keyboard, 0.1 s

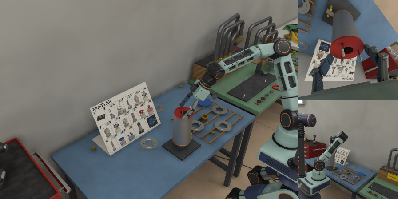R 183 871 1162, -51 86 -2, 6 1 -100, 105. Base. Camera 1144, 0 57 82, 100 0 0

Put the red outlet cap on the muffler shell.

> z15
